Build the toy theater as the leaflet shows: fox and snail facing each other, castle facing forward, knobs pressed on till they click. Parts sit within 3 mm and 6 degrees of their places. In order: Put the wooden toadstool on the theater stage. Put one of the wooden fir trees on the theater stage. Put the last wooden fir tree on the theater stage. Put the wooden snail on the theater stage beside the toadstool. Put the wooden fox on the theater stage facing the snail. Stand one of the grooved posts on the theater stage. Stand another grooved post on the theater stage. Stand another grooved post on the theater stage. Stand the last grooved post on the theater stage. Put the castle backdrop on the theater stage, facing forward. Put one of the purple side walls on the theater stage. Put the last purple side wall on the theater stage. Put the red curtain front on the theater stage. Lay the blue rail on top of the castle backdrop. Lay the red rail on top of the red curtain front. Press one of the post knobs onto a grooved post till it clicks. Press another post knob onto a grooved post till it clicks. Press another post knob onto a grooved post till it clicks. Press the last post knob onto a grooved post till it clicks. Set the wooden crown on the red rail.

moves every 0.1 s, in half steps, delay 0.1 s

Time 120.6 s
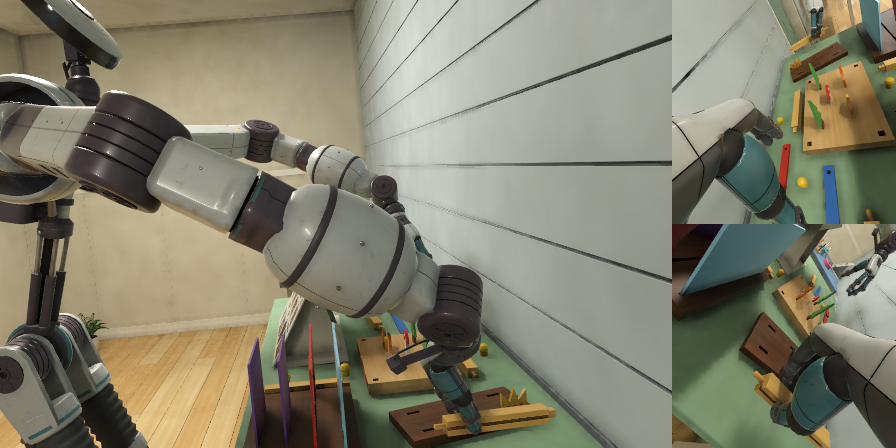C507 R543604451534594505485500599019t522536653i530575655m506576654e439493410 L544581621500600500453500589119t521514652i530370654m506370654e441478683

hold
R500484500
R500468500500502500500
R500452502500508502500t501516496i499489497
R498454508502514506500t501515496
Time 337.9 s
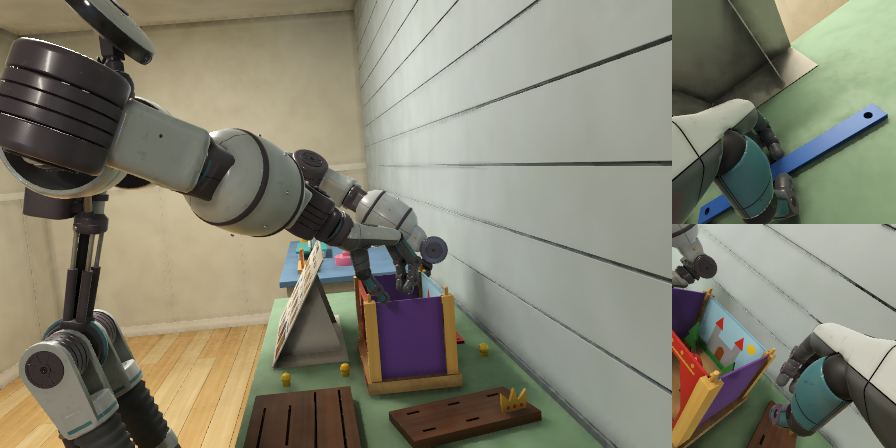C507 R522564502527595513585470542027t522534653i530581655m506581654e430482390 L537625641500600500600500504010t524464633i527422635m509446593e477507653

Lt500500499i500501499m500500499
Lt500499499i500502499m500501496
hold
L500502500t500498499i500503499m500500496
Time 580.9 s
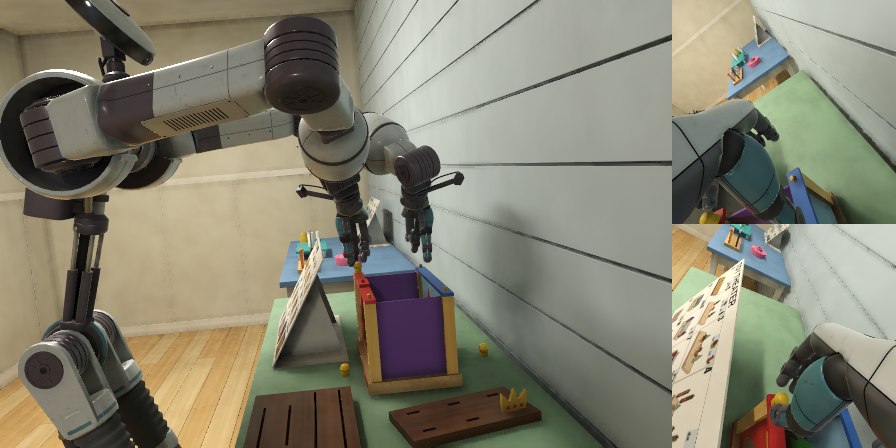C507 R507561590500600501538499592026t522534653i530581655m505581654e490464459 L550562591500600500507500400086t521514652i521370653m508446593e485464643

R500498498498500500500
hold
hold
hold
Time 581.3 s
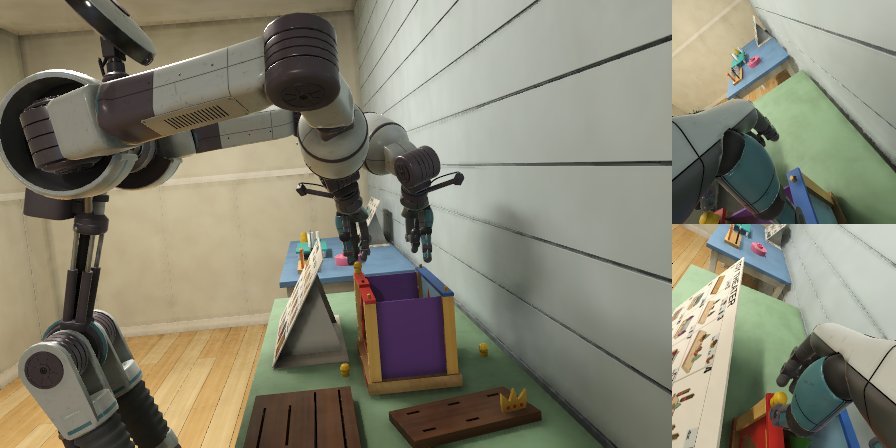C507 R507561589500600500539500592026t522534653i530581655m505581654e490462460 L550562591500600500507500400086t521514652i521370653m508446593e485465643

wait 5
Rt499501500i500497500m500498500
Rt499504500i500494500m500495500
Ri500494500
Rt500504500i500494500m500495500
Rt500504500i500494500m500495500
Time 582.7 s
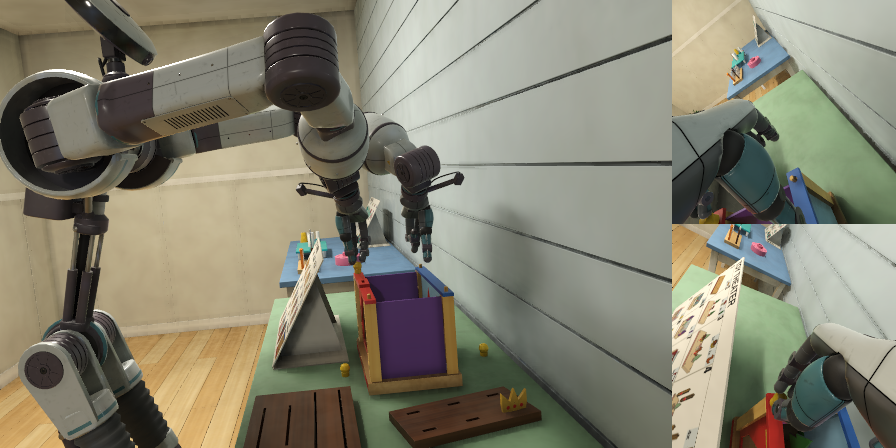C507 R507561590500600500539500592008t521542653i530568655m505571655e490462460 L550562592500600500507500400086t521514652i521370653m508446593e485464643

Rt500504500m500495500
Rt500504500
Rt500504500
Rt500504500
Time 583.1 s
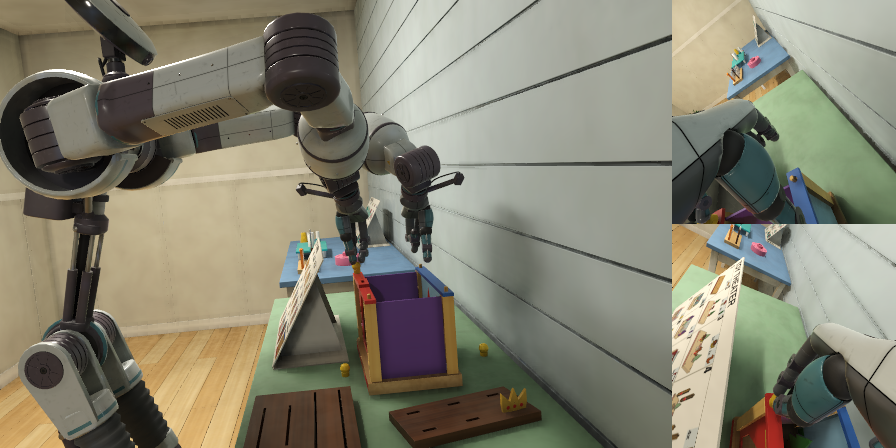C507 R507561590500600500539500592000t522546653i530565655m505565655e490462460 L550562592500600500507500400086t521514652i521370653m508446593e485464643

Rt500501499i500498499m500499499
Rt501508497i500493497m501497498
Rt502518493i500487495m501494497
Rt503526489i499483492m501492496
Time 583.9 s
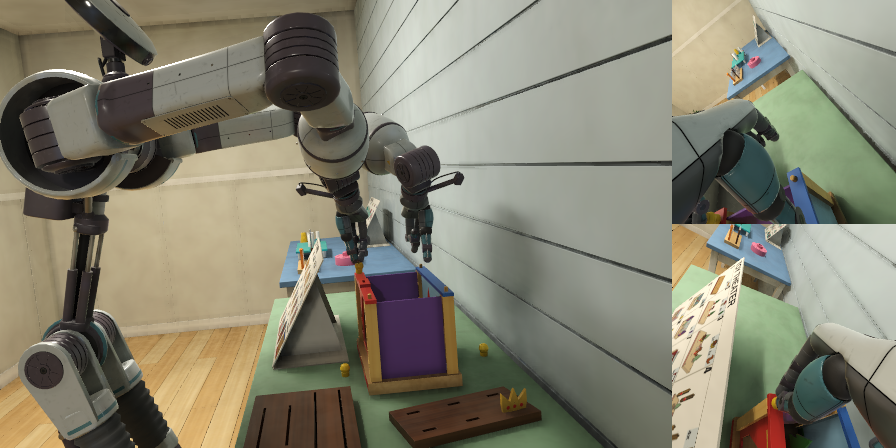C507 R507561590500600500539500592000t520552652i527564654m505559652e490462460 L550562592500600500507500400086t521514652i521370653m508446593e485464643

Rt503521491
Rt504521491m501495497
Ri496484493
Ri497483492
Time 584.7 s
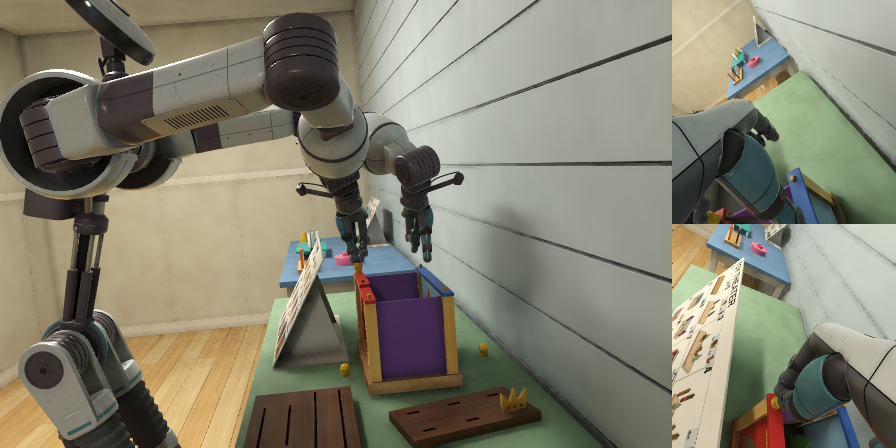C507 R507561590500600500539500592000t519555651i529564654m506561653e490462460 L550562592500600500507500400086t521514652i521370653m508446593e485464643

hold
hold
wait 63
R500502502
hold
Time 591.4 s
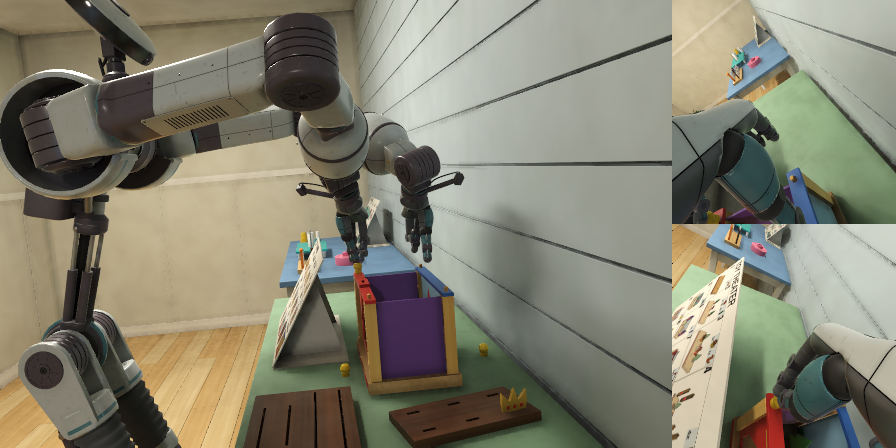C507 R507561590500600500539500592000t519555650i530563654m506561653e490462460 L550562592500600500507500400086t521514652i521370653m508446593e485464643

R500504504
hold
R500504500
R500506498
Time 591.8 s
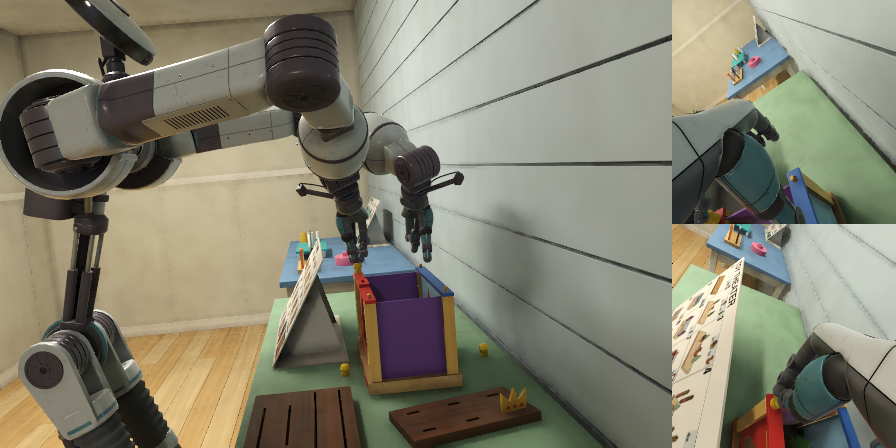C507 R507561590500600500539500592000t519555650i530563654m506561652e490463460 L550562591500600500507500400086t521514652i521370653m508446593e485464643

R500506500
hold
R500508500
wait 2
R502510500
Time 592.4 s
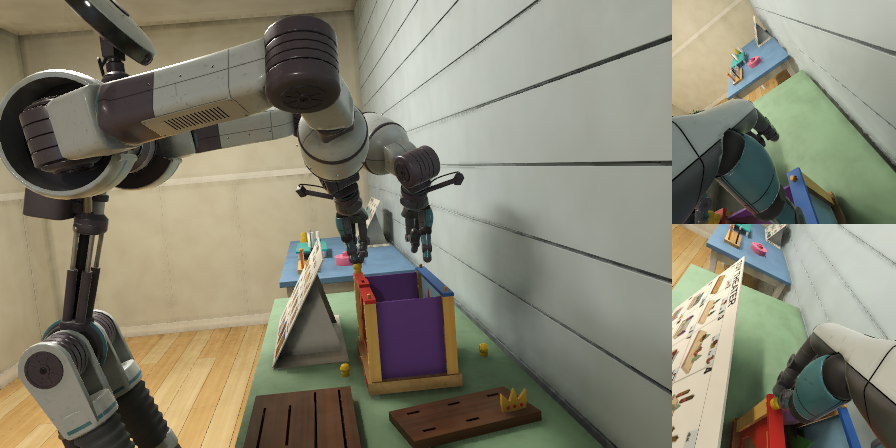C507 R507562590501600500539500592000t519555651i530563654m506561652e490463460 L550562591500600500507500400086t521514652i521370653m508446593e485465643

R502512500
R500514500
hold
R502516498
R502518498
R502518498
R502502500 L502502500
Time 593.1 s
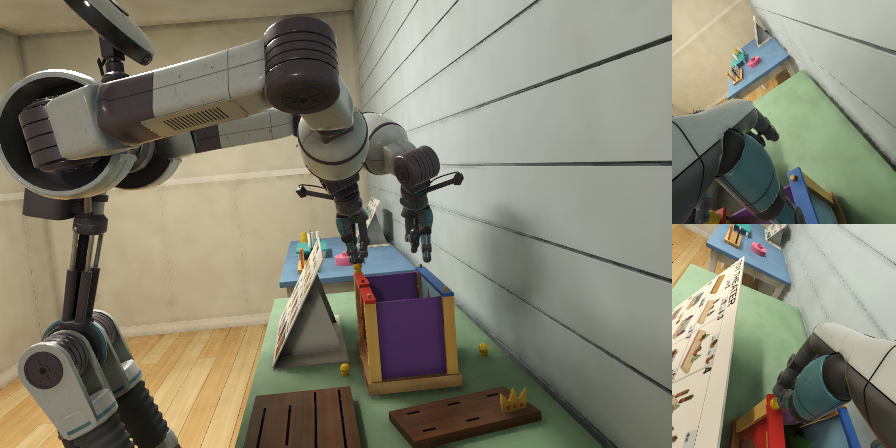C507 R507562590501600500539500592000t519555651i530563654m506560651e490463460 L550562591500600500507500400086t521514652i521370653m508446593e485465643

hold
hold
hold
hold
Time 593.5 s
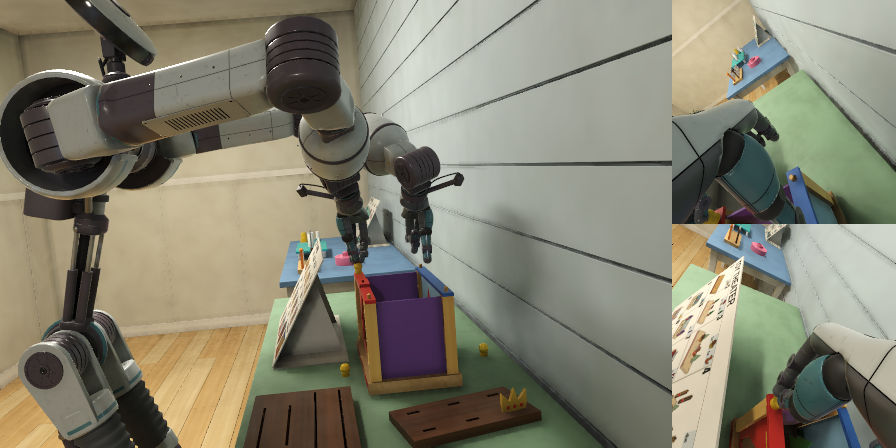C507 R508562590501600500539500592000t519555650i530563654m506561652e490463460 L550562591500600500507500400086t521514652i521370653m508446593e485465643

hold
hold
hold
hold
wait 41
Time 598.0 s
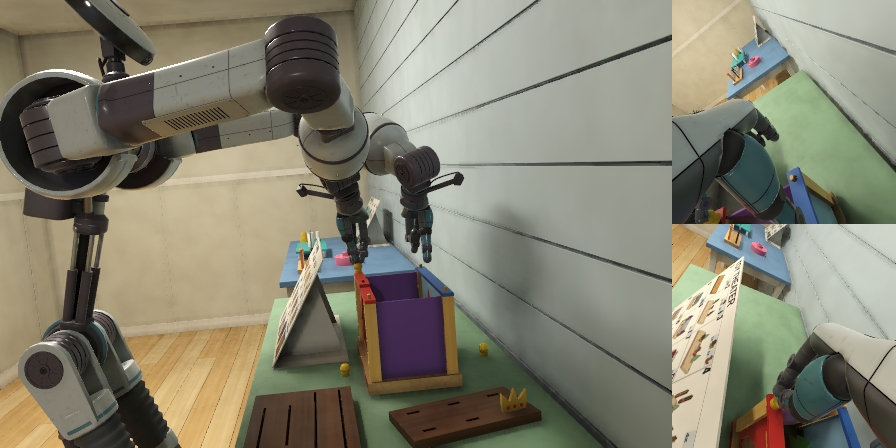C507 R507562590500600500539500592000t519555650i530563654m506561652e490463460 L550562591500600500507500400086t521514652i521370653m508446593e485465643

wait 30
R500500498t505519492i499484493m501496498
R500498498t504505497i499496497m500505500
R500498498t502486502i500510500m500518503
R500496498t502476503i499520500m500522503
Ri500518501m500517501
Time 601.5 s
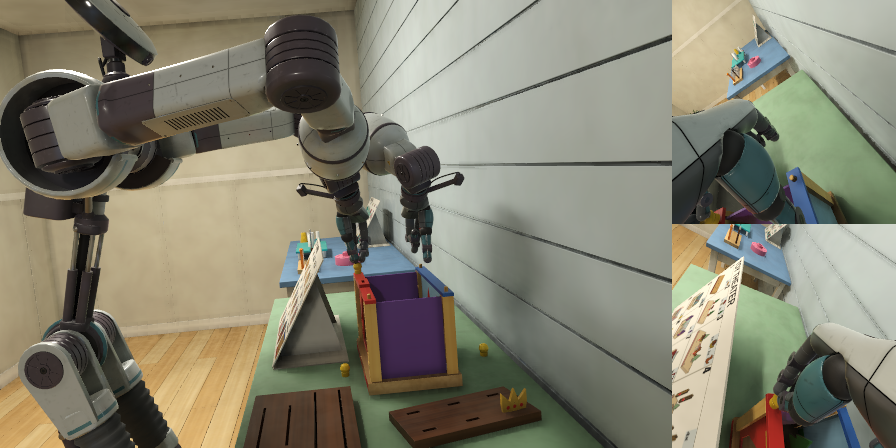C507 R507561590500600500539500592000t520550651i530568654m506572654e490463460 L550562591500600500507500400086t521514652i521370653m508446593e485465643

Ri500512501m500508500
hold
Rt500499500
hold
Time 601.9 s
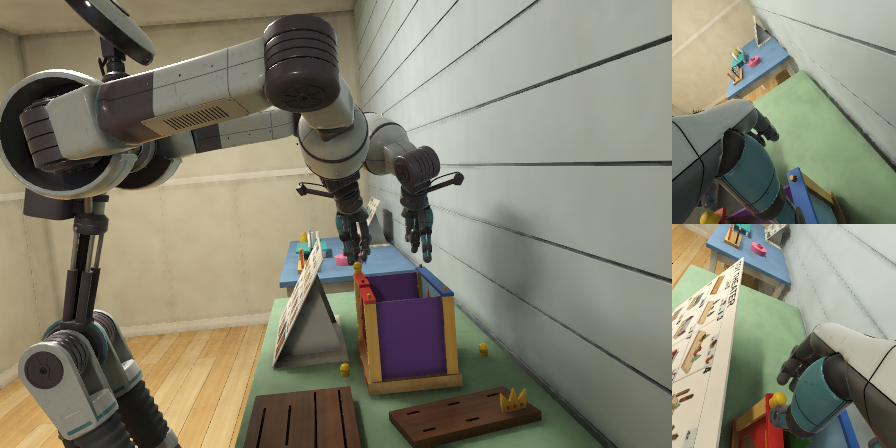C507 R507561590500600500539500592032t522532653i530584655m506584655e490463459 L550562591500600500507500400086t521514652i521370653m508446593e485465643

hold
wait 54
R498502502
R498506506
R498510508
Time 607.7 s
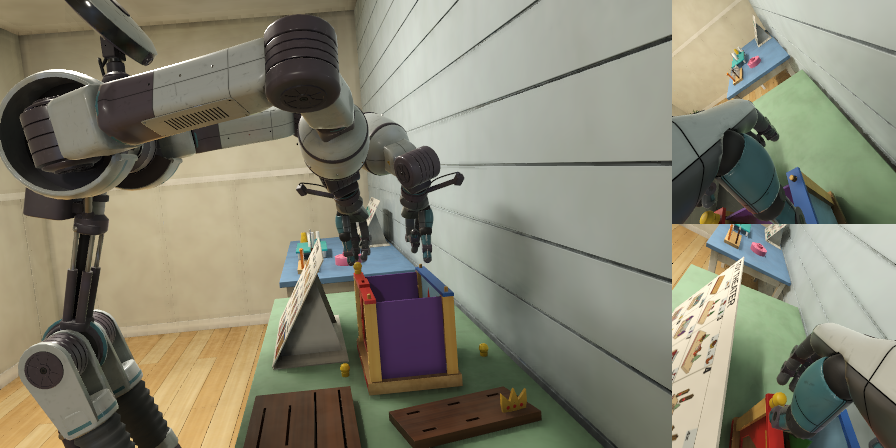C507 R507561590500600500539500592032t521532653i530584655m506584655e490463460 L550562591500600500507500400086t521514652i521370653m508446593e485465643

R500512506
R502512502
R502512500
R502512498
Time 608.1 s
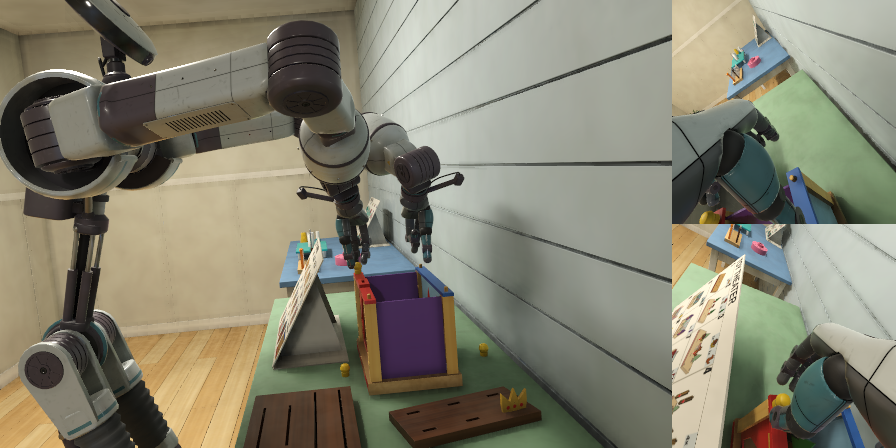C507 R507564591500600500539500592032t521532653i530584655m506584655e490465461 L550562591500600500507500400086t521514652i521370653m508446593e485465643

R500512500
R500512500
R500512500
R500512498
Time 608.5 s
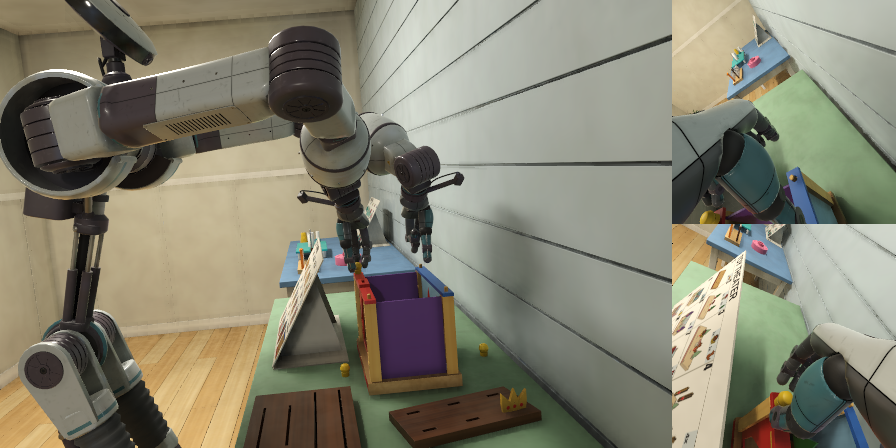C507 R507566591500600500539500592032t521532653i530584655m506584655e491467461 L550562591500600500507500400086t521514652i521370653m508446593e485465643

R500510498
hold
R500502500
hold
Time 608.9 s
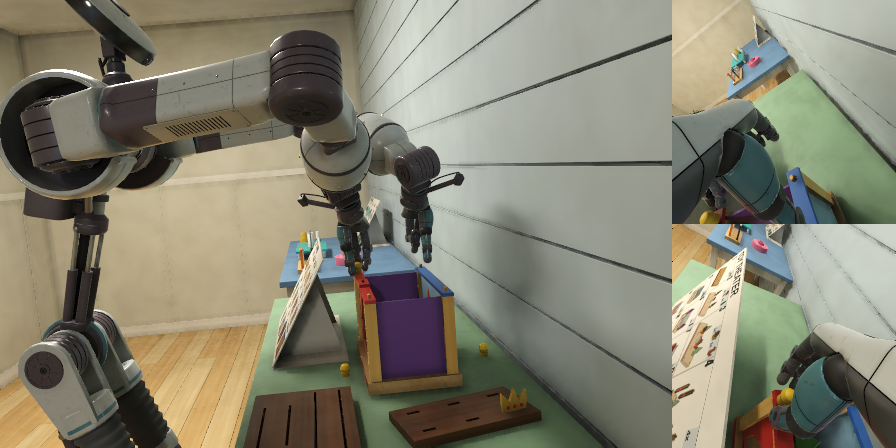C507 R507568591500600500539500592032t521532653i530584655m506584655e491468461 L550562591500600500507500400086t521514652i521370653m508446593e485465643

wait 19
Rt500501500i500498500m500499500
Rt500505500i500495500m500495500
Rt500505500i500494500
Rt500505500i500494500m500495500
Rt500504500i500494500m500495500
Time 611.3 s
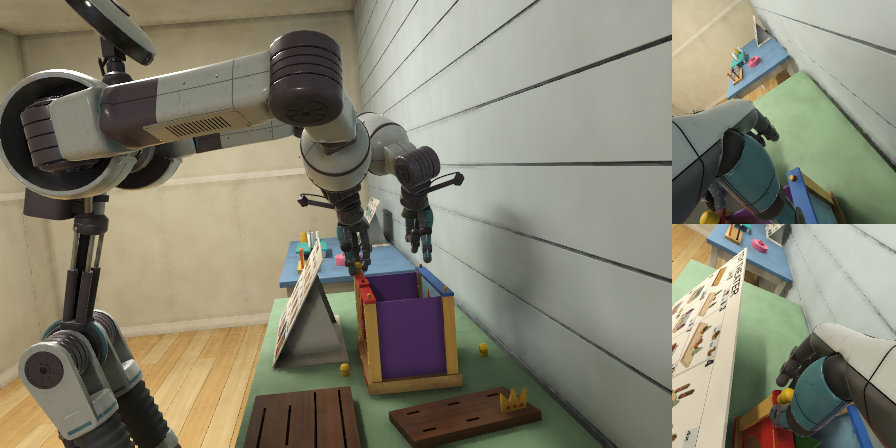C507 R507568591500600500539500592024t522535653i530580655m506580655e491468461 L550562591500600500507500400086t521514652i521370653m508446593e485465643

Rt500504500i500494500m500495500
Rt500504500i500494500m500495500
Rt500504500i500494500m500495500
Rt500499500i500494500m500499500
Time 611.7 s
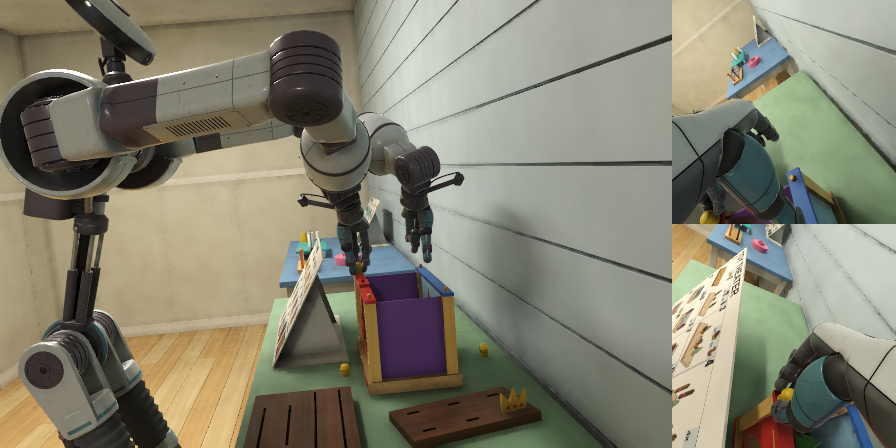C507 R507568591500600500539500592014t522540653i530572655m506575655e491468461 L550562591500600500507500400086t521514652i521370653m508446593e485465643

hold
Rt500505499i500498499m500498499
Rt500507499m500497499
hold
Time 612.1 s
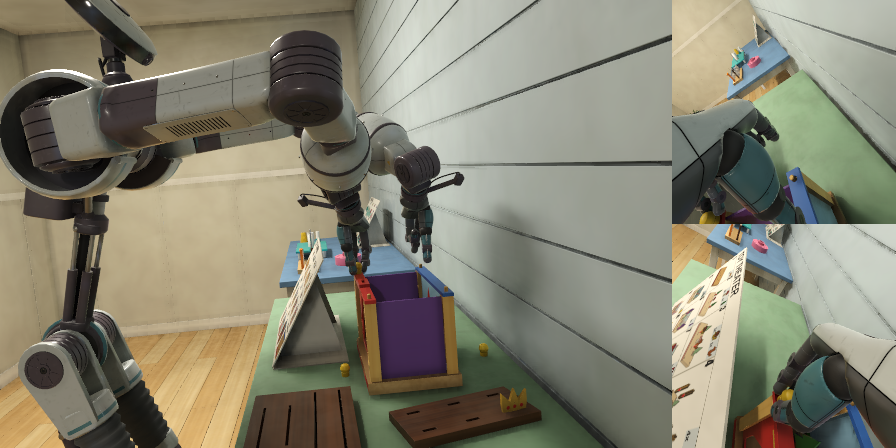C507 R507568591500600500539500592012t522539654i530568655m506574655e491468461 L550562591500600500507500400086t521514652i521370653m508446593e485465643

Rt500505499i500498499m500496499
hold
hold
hold
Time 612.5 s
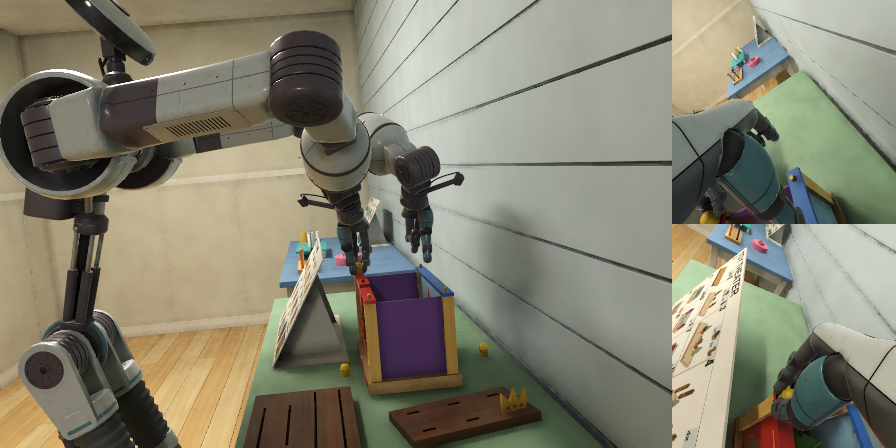C507 R507568591500600500539500592009t522541653i530567654m505573655e491468461 L550562591500600500507500400086t521514652i521370653m508446593e485465643

Rt500505498
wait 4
Rt499506499
hold
R500498500m501496498
R500496500
hold
R498496498m500495498
R498496498
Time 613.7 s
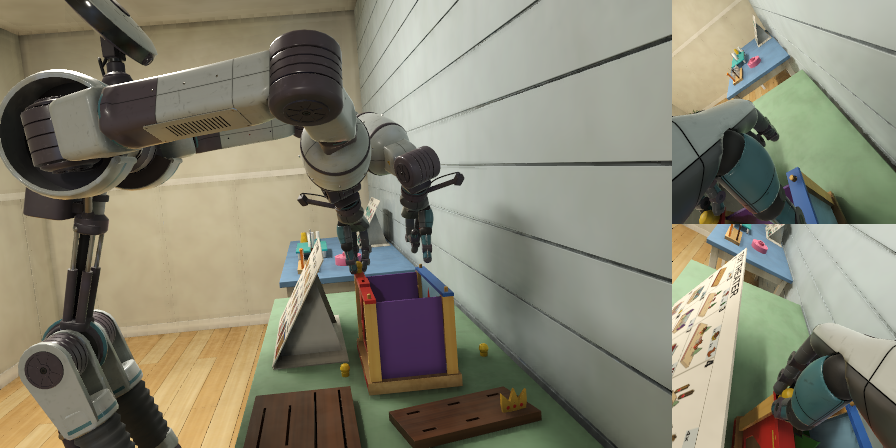C507 R507567591500600500539500592008t522542653i530567654m506574655e491468461 L550562591500600500507500400086t521514652i521370653m508446593e485465643

hold
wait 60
R502500500
R502502502
hold
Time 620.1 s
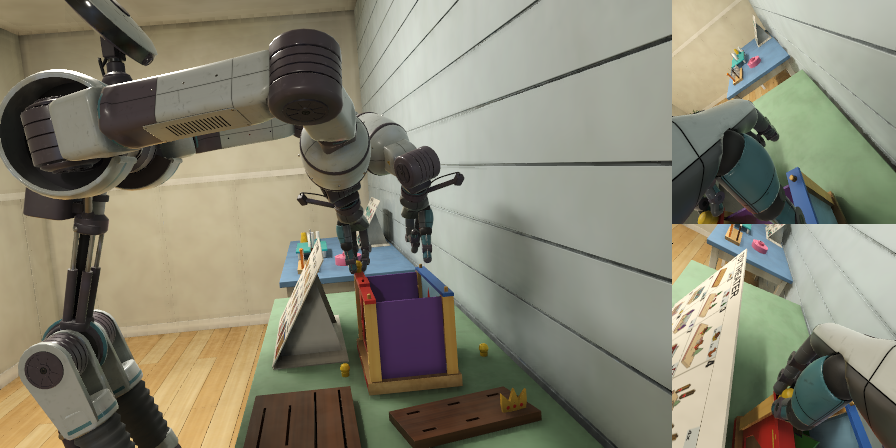C507 R507567590500600500539500592008t522542653i530567654m506573655e491468460 L550562591500600500507500400086t521514652i521370653m508446593e485465643

R500502502
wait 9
Rt499504499i500499500m500497499
Rt500501500i500499500m500499500
Rt500499500i500501500m500501500
hold
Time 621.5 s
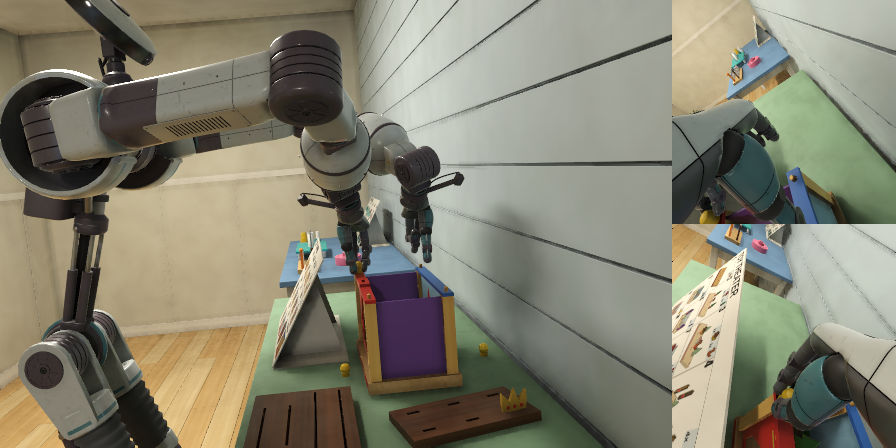C507 R507567591500600500539500592009t522541654i530567654m505574655e491468461 L550562591500600500507500400086t521514652i521370653m508446593e485465643

Rt500499500i500502500m500501500
Rt500499500i500502500m500501500
Rt500495500i500505500m500505500
Rt500491499i500511500m500508499
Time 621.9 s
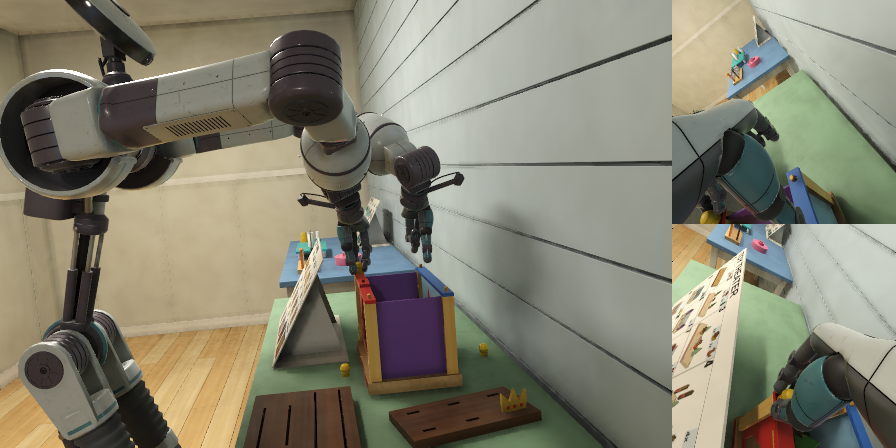C507 R507567591500600500539500592013t522539654i530570654m505576656e491468461 L550562591500600500507500400086t521514652i521370653m508446593e485465643

Rt500489499i500514500m500510499
Ri500512500
Rt499497500
hold
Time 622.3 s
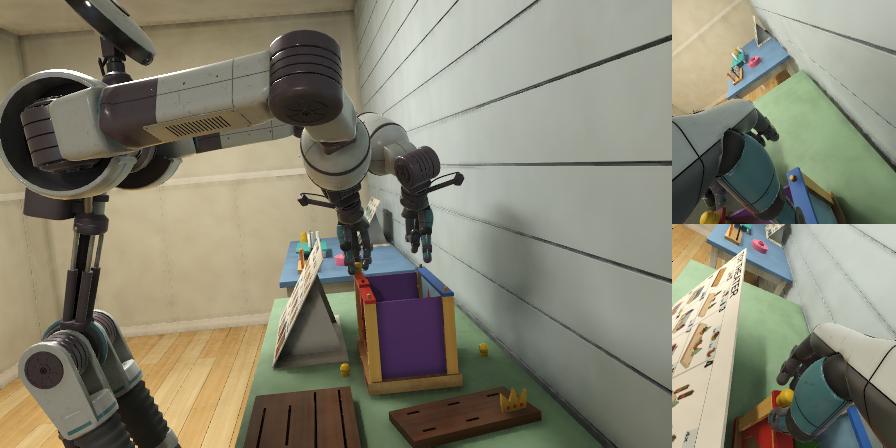C507 R507567591500600500539500592036t522529653i530584654m505586655e491468461 L550562591500600500507500400086t521514652i521370653m508446593e485465643

Rt500501501
hold
Rt500501500
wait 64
Li501500500m500500502
Li503500500m499498518
Li506500501m498480544
Li507500501m498441555
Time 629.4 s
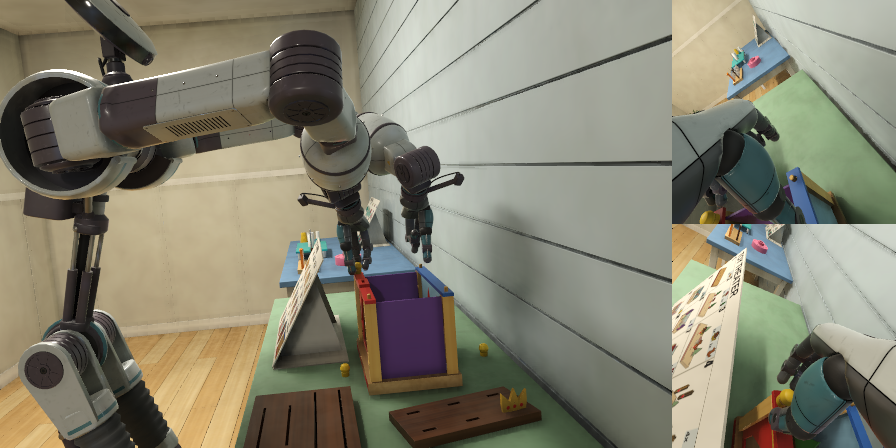C507 R507567591500600500539500592036t521530653i530586654m505587655e491468461 L550562591500600500507500400085t521514652i523371653m508446599e485465643

Lm498430539
Lm500455516
Li501500500m500477501
Lm500490500
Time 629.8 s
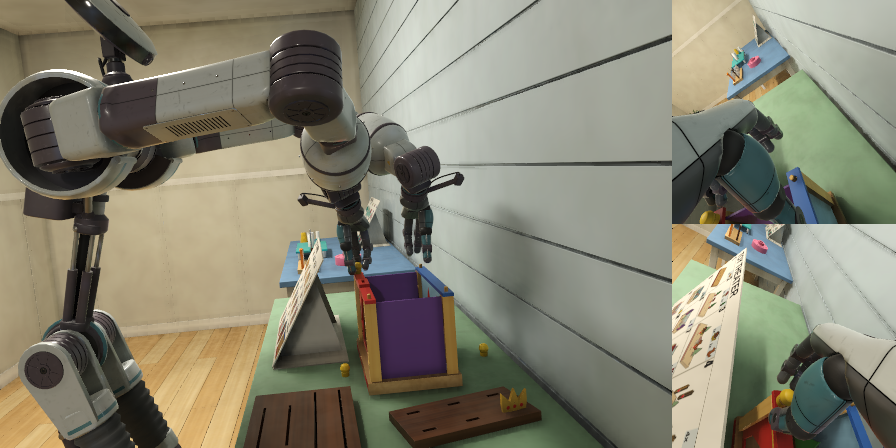C507 R507567591500600500539500592036t521530653i530586654m505587655e491468461 L550562591500600500507500400119t521514652i529371654m506380655e485465643

Lt500499500i500501500m500500499
R500494500e498488500 L506494502500502500500t500496502i500503501m500508500
R500484498 L512488502500504500500t500493501i500506500m500511500
R500468498 L522478499500506500500t500490501i500507499m500511500
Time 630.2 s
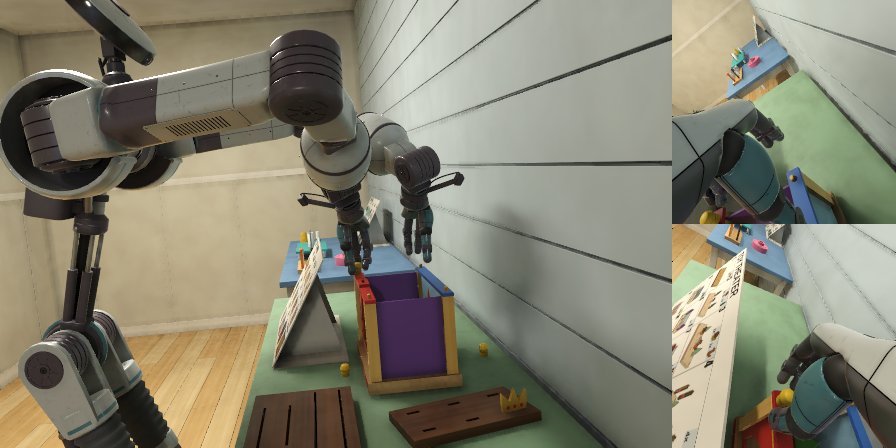C507 R507567591500600500539500592036t521530653i530586654m505587655e491468461 L550562592500600500507500400116t521513652i530375655m506377654e485464643

R500462498 L528478495500510500500t500489501i500508499m500511500
R498458486 L540478485498516500500t500490501i500508500m500511500
R493458468500498500500e485464466 L547480473496522500500t500495499i500509500m500511500
R487470446500498498500 L551490463494526500500t500497498i500511500m500511500
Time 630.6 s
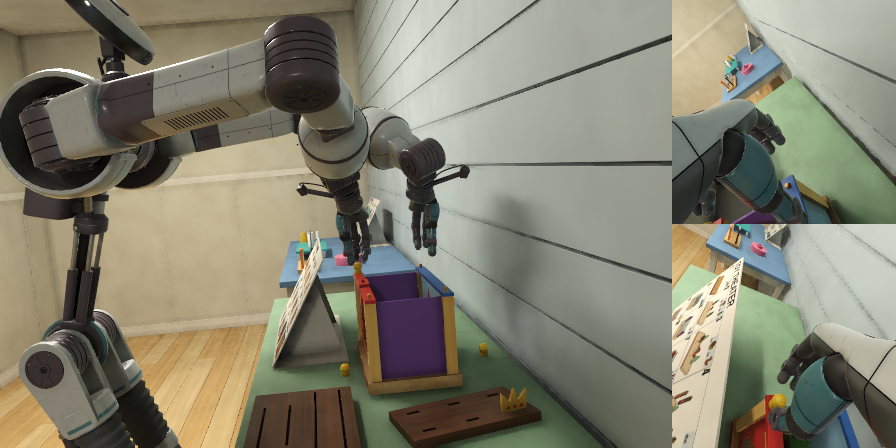C507 R507560590500600500539500592036t521530653i530586654m505587655e489462459 L556558591499600500500500400091t521499655i530385655m506391655e485462641

R480482428500498498500 L551500457494530500500t500495499i500511500m500511500
R482490422500496498500e466484429 L553500455492532500500t500492500i500511500m500511500
R484494424498496498500 L553500453492532500500t500490500i500511500m500511500
R484498428498496498500 L551506455492528498500t500489500i500511500m500505500
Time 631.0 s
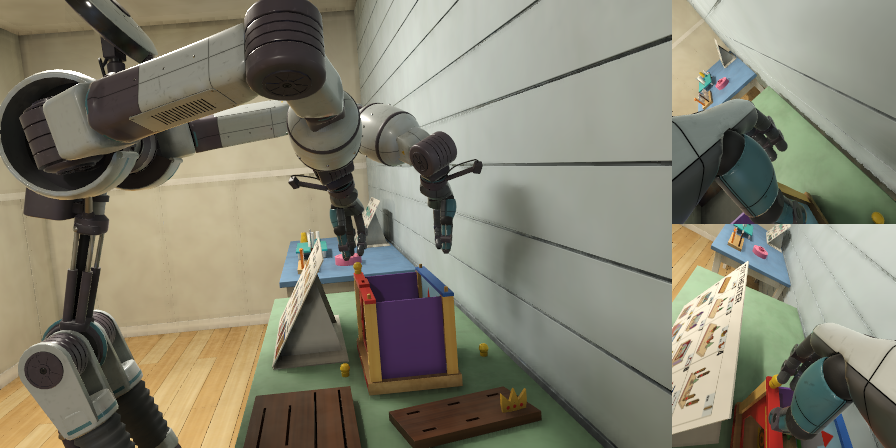C507 R504555577502600500537499593036t521530653i530586654m505587655e484458446 L566557582497600496480495402071t521493653i530399655m506405655e487463635

R482500426498496498500 L545522453494526500500t500489500i500511500m500505500
R478506426498496496500e458496435 L535538457494522500500t500489500i500505500m500503500
R472512429498496496500 L525552459496516500500t500489500i500504500
R465528437498494496500 L517558466496512500500t500500499
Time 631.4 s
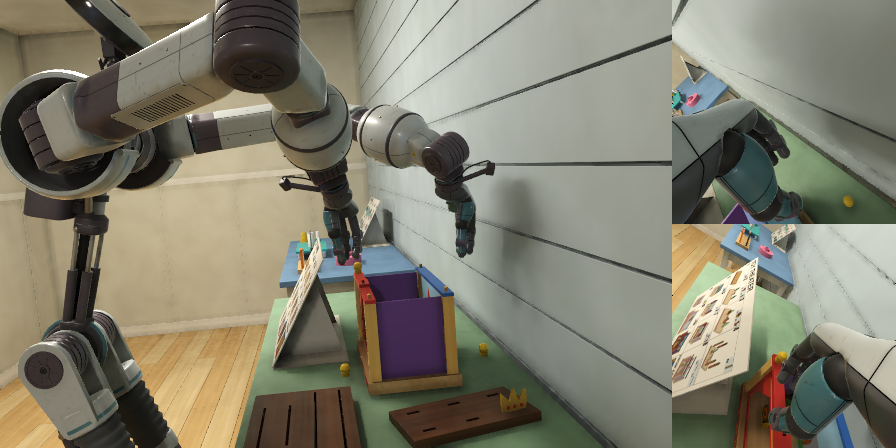C507 R501555562505600499534499594036t521530653i530586654m505587655e476457433 L575560573495600492463491408047t521480653i529412655m506412655e489467628

R457546447498492496500 L513566468496510502500t501495499i500507499m500503499
R461558461498490496500 L515564474498508500500t500499500i500501500m500501500
R469564473496490496500e492540480 L515562478498506500500t500496500
R482572482498492496500 L512566482t500496500m500499500
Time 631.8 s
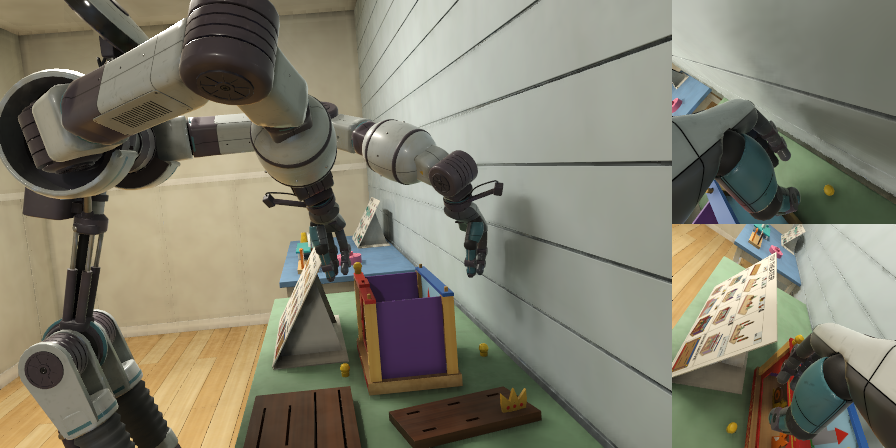C507 R493563551508600499529499596036t521530653i530586654m505587655e469463422 L579572566493599491456488411038t522474653i529416654m506415654e491476621

R490576490498494498500e506548502 L508570488t500493499i500504499m500502499
R496580496500494500500 L506572492500502498500t500501500i501500500m500499500
R502578500500494500500 L504568496t500500501i500499500
R504578504500494500500e514548516 L500566498
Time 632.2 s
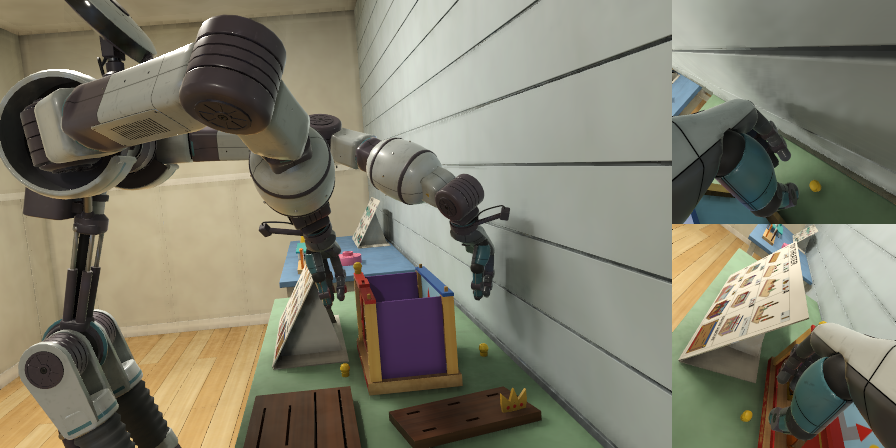C507 R491578548510599498524500597036t521530653i530586654m505587655e470473422 L581586564492599490455488412033t522469652i530417654m506415654e491485615

R508574504 L500564500
R510572504500496498500 L500560500
R510572504 L500558498
R510566502 L502552498
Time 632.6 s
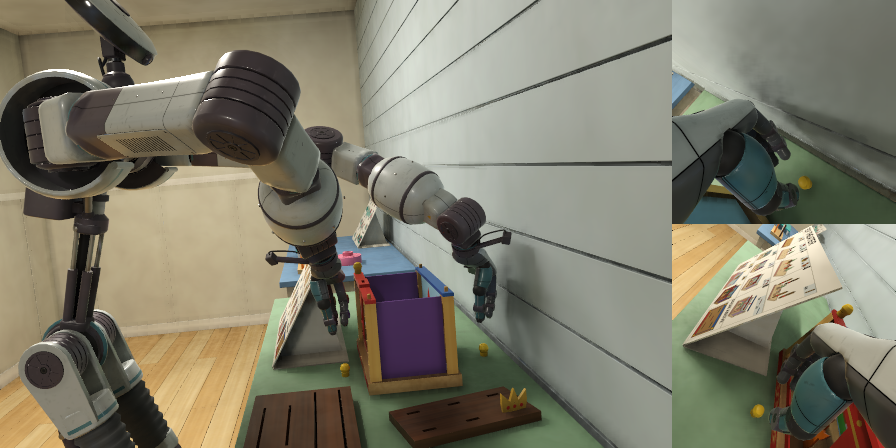C507 R492593549510599498521500598036t521530653i530586654m505587655e473483425 L581599563492599490454488412036t522470654i530414654m506414654e491493611

R510560500 L504548500
R508554498e504532510 L502540500
R506546500 L500534498
R504538502 L500528498
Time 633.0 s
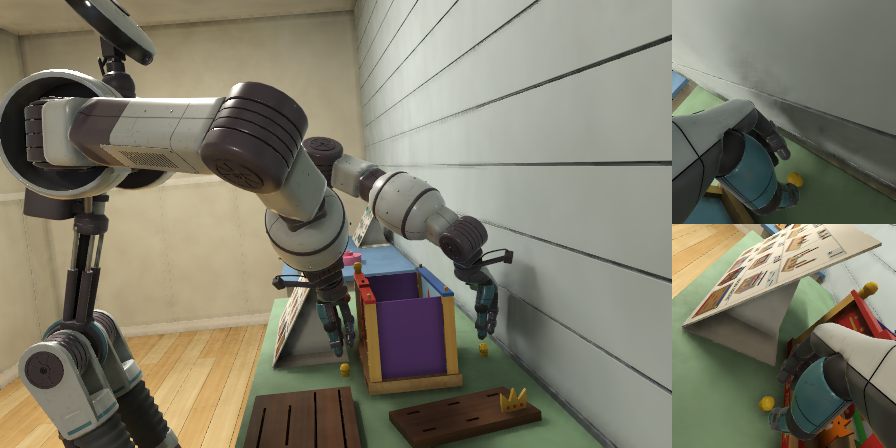C507 R494606549510599498521500598036t521530653i530586654m505587655e474491428 L581608563492599490454488412036t522470654i530414654m506414654e490500607

R502532502 L500522500
R500526500 L500512500
R500520500
R500512502
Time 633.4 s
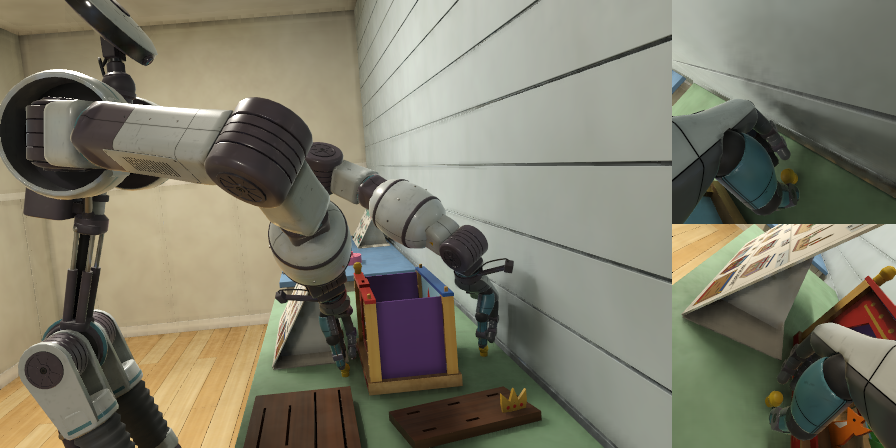C507 R494613550511599498521500598036t521530653i530586654m505587655e474496430 L581613563493599490454488412036t522470654i530414654m506414654e489504605

L500500500
hold
hold
hold
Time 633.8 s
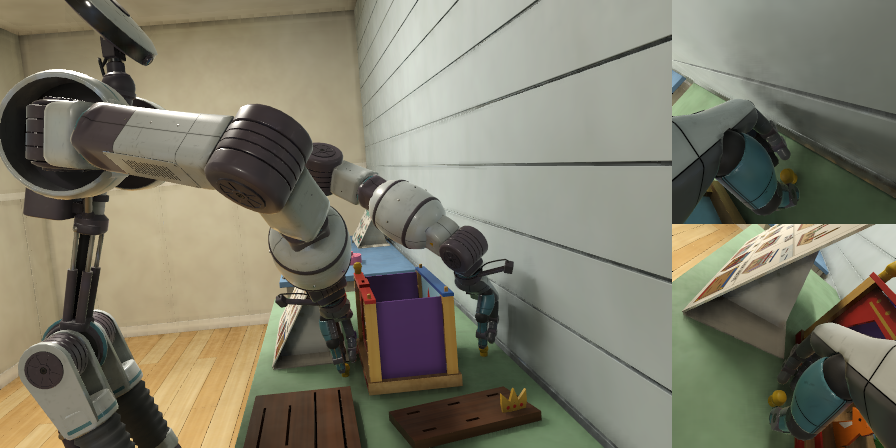C507 R494614550511599498521500598036t521530653i530586654m505587655e474498430 L581613563493599490454488412036t522470654i530414654m506414654e489504605

hold
R500502500500500502500 L498504500502500500500
R500506502 L498510500
R500508504502500504500 L496514500504500502500
R500510504 L496514500506500502500
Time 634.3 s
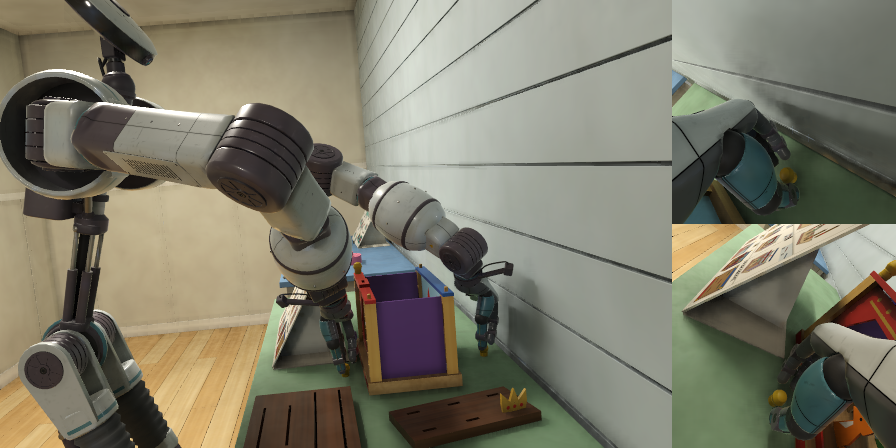C507 R494615550510600498521500598036t521530653i530586654m505587655e475498430 L581614563493599491454489412036t522470654i530414654m506414654e489504604

R502508502500502504500 L496512498506500500500
R500510500 L496512500
R500508500 L498512500502500500500
R500508500 L500512502
